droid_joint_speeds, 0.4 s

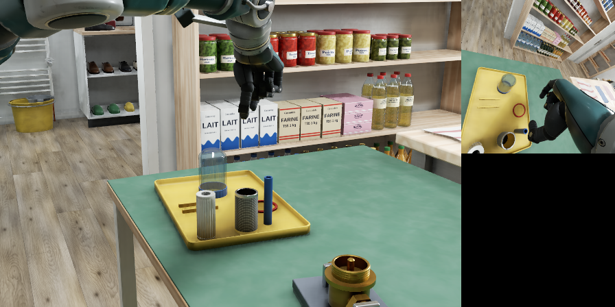R joints -15 107 15 107 118 -50 -23, 486 -327 199, -1 -1 -100, 79 61 -1, 35, tips 16 12 114, 15 81 114, 6 44 74, -10 40 66, -21 39 59. Torso joints 630. Base. Camera -122 -1050 411, 59 75 -29, 79 -62 0

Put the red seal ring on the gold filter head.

[-1.06, 0.26, 0.58, -0.44, 0.65, 0.13, -1.09, 0.62, 0.000, 0.000, 0.000, 0.000, 0.000, 0.000, 0.000, 0.000, 0.000, 0.000, 0.000, 0.000, 0.000, 0.000, 0.000, 0.000, 0.000, 0.000, 0.000]
